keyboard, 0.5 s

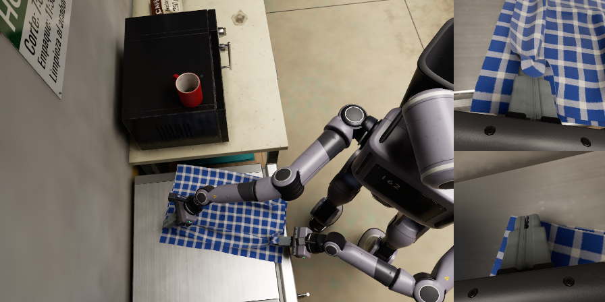R -292 1339 317, -74 60 -32, -25 20 95, 3. L 99 1343 249, -84 52 14, 17 0 99, 2. Camera 2242, -5 91 41, 100 6 0

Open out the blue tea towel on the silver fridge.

R> d13 r94 w68 i4 e4 l2 z3 L> d9 r71 w67 i2 e10 j9 x2
